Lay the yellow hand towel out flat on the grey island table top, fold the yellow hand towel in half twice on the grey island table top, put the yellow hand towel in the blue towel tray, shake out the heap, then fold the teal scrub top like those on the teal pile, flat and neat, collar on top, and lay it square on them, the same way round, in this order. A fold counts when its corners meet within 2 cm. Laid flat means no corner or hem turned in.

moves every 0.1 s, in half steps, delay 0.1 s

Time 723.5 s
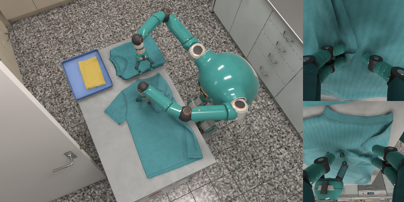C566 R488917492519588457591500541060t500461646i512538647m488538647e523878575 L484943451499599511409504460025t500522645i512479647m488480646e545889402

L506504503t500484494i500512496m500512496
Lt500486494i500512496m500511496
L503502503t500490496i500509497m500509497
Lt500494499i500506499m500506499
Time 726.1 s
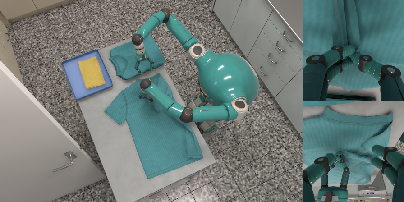C566 R488917492519588457591500541060t500461646i512538647m488538647e523878575 L487935453498599513409504459000t500505643i512494645m488493646e546885399

L506478503i500510496
L504480501501500501500
L503486500
hold
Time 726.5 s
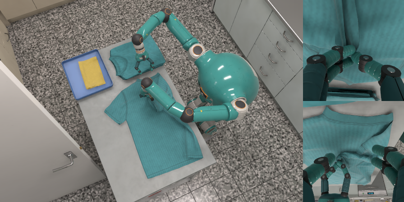C566 R488917492519588457591500541060t500461646i512538647m488538647e523878575 L488931454497599514409503459000t500505643i512495645m488493646e547883398

Lt500488494
hold
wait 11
R504502504496500499500 L509486505501500499500
R509504508493500496500 L516472509
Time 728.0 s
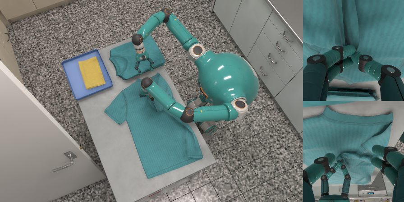C566 R488917492519588456591500541060t500461646i512538647m488538647e523878575 L489930454498599514409504459000t500505643i512495645m488494646e547882398

R512504511493500496500 L519464509503500500500
R510504509491500498500 L519464509
R512504508490500496500 L517464508503500497500e507476498
R513504509491500495500 L519466509503502497500
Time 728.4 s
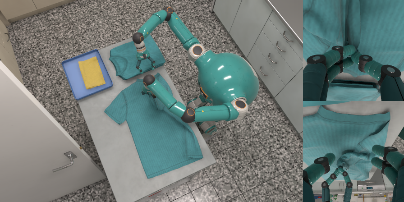C566 R490918494522584450591500541060t500461646i512538647m488538647e527878578 L493922456498599516409505460000t500505643i512495645m488494646e548878397

R513506509493500496500 L519466509
R512506508493500496500 L519466509503500497500
R512504508491500498500 L519462509
R510506509491500495500t500501500i500499500m500499500 L520464510503500500500
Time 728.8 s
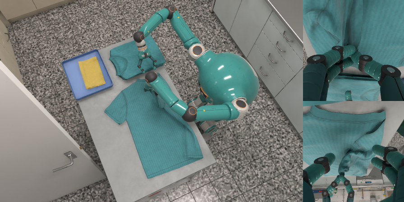C566 R493918496524581446591500541060t500461646i512538647m488538647e530877580 L496916458500598518409507460000t500505643i512495645m488494646e549875397

R510508509491500495500 L525466512
R512508508491500498500 L527470509503500500500
R513506509491500498500t500505499i500497499m500496499 L529470510504500501500
R512508508493500496500t500502500i500498500m500498500 L530470511504500501500
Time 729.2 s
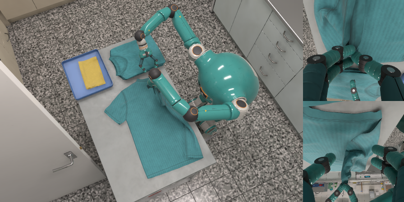C566 R495920498526577441591500541058t500462646i512537647m488537647e534877582 L502909460499598520409507460000t500505643i512495645m488494646e550872395

R512508508491500495500t500505499i500496499m500496499 L532468513503500500500e511478491
R512508508491500495500t500501500i500498500m500499500 L532468513503500500500
R512508508491500498500 L529468513504500501500
R512508508491500498500 L529470513504502501500
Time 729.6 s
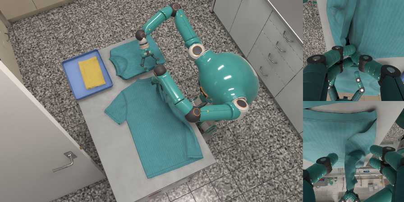C566 R498922499528571436591500541051t500466645i512534646m488534646e539876585 L509901463498597523409507460000t500505643i512495645m488494646e553867393

R512508508493500496500t500504500i500498500m500497500 L530468511504502501500
R512506508493500496500t500500501i500500501m500500501 L529470510
R506504505494500497500i500499500m500499500 L519482506
Rt500499500
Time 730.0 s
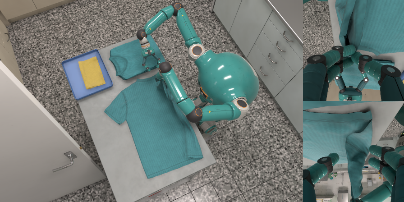C566 R500923501530567432591500541050t500466646i512533647m488533647e542876586 L515895465497597524408507461000t500505643i512495645m488494646e554864392

hold
hold
hold
hold
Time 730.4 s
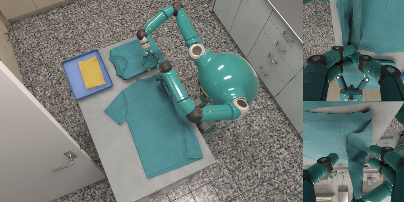C566 R500923501530567432591500541049t500466645i512533646m488532647e542876586 L515895465498597524408507461000t500505643i512495645m488494646e554864392

hold
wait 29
B498500500
B488501500
B473503500
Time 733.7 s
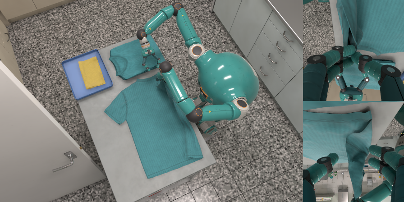C566 R500923501530567432591500541049t500466645i512533646m488532647e542876586 L515895465498597524408508461000t500505643i512495645m488494646e555864392

B458504500
L510494504500500503500 B449505500
B447506500
B452505501
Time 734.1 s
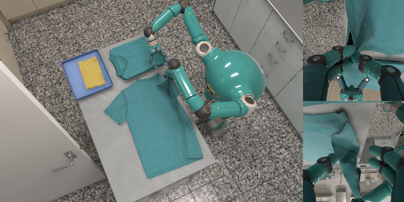C566 R518923508530567432591500541049t500466645i512533646m488532647e562876594 L533895472497597525408507461000t500505643i512495645m488494646e575864400

B463504501
B478502500
hold
hold
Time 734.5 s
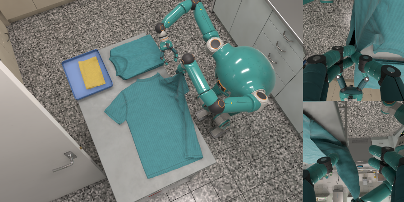C566 R532922513530567432591501541049t500466645i512533646m488532647e572876598 L546895477497597524408507461000t500505643i512495645m488494646e585864403

hold
hold
R504498501
hold
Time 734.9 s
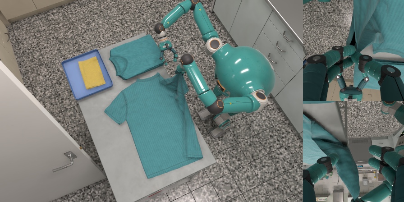C566 R530923513530567432591500541049t500466645i512533646m488532647e572876598 L545895477497597525408507461000t500505643i512495645m488494646e585864403

hold
hold
R492496500499504504500 L509496508499498504500
R482492502497508506500 L518492516498498509500
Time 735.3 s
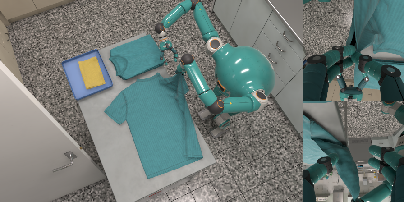C566 R530923513530567432592500540049t500466645i512533646m488532647e572876598 L545895477497597525408507461000t500505643i512495645m488494646e585864404

R479490502497508506500 L524490519495498512500
R480490501496508507500 L522492517495496512500
R479490500496508507500 L521492519496496510500
R477492501496508507500 L521492519496498510500
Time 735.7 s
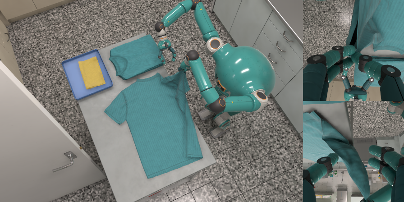C566 R526921513522566429594506534049t500466645i512533646m488532647e573876598 L550893481488597521409498459000t500505643i512495645m488494646e587860405

R479492502496508507500 L522492517496498510500
R480492501497508506500 L521492516496498510500
R489494501499506504500 L515494511497498506500
hold
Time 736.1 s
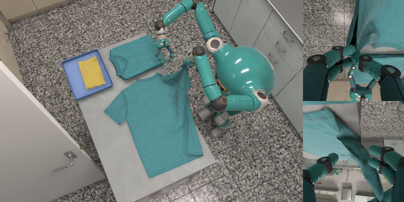C566 R521919513515566426595511529049t500466645i512533646m488532647e574876598 L554892485481596518410490457000t500505643i512495645m488494646e588857406

hold
hold
hold
R500500500
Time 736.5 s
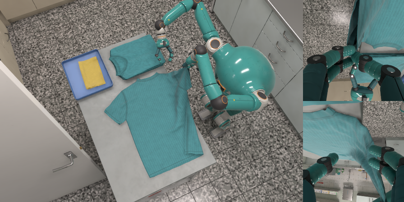C566 R521919513514566426595512528049t500466645i512533646m488532647e574876598 L554891485481597518410490457000t500505643i512495645m488494646e588857406

hold
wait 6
R511504494497502500500
R523506486493504499500
R529506483492504500500
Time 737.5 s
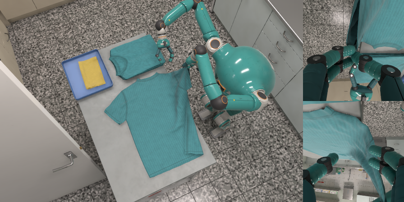C566 R523920512513564424596512527049t500466645i512533646m488532647e576875599 L554892485481597518410490457000t500505643i512495645m488494646e588857406

R528506484492504500500
R528506484491502498500
R529504483491502498500
R529506483492504500500
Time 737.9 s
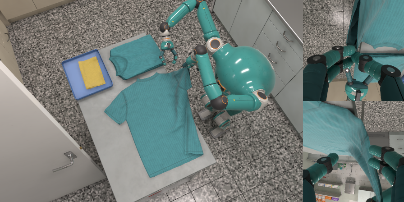C566 R529921508512559420596513524049t500466645i512533646m488532647e581875600 L554892485481597518410490457000t500505643i512495645m488494646e588857406

R526506483492504500500
R515504489
R506502497
hold
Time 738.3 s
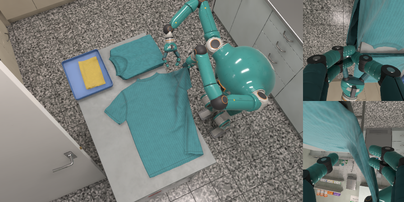C566 R533921506510556418597514522049t500466645i512533646m488532647e583875601 L554892485481597518410490457000t500505643i512495645m488494646e588857406

hold
hold
R506508497507504507500
R510516495513506512500t500501500e514496502
R514520494518506516500t500504500i500497500m500497500
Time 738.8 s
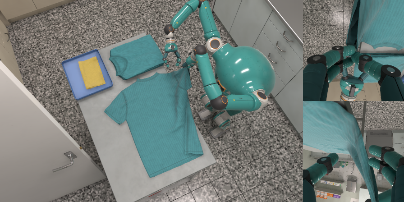C566 R534923505507559420597516520049t500466645i512533646m488532647e584875601 L554892485481597518410490457000t500505643i512495645m488494646e588857406

R514520494519506515500t500501500i500498500m500498500
R512520492519508515500t500504499i500497500m500496500
R510520492516508515500t500499500i500500501m500500501
R507522490510504509500t500499500m500501500
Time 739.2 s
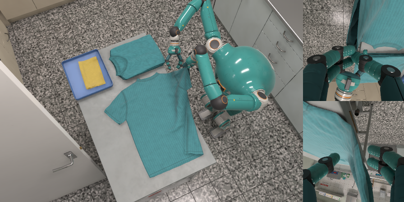C566 R536928504494570429595526518043t500469645i512530646m488530647e587871600 L554892485481597518410490457000t500505643i512495645m488494646e588857406

R501522484i500501500m500501500
R498520482
R496520483
R498520482
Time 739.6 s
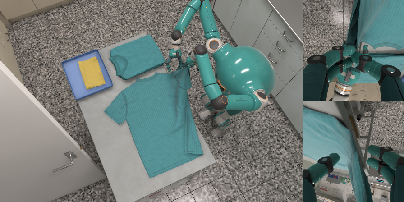C566 R536933500493572430595526518046t500468645i512531647m488531647e583870599 L554892485481597518410490457000t500505643i512495645m488494646e588857406

R501518482
R502510489
R500504497
R500500500
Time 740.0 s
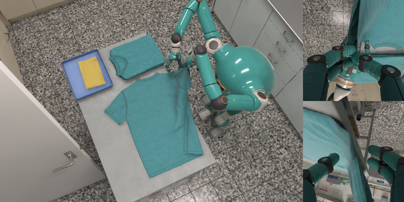C566 R536935498493572430595526518046t500468645i512531646m488531647e579870598 L554891485481597518410490457000t500505643i512495645m488494646e588857406

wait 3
R500504494t500505500i500495500m500495500
R499508489t500509500i500491500m500491500
R499510489t500502500i500498500m500498500
R498508490t500507499i500494499m500494499
